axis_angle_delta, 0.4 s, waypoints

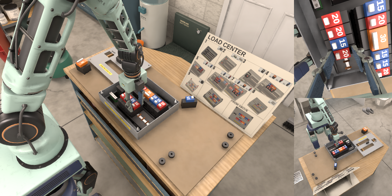R 409 32 88, 1 -1 -100, 100 0 1, 50. Base. Camera 80 -432 774, 43 50 -75, 75 -66 -1

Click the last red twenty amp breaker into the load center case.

position: -0.1 0.0 -0.1; gripper: 4.9
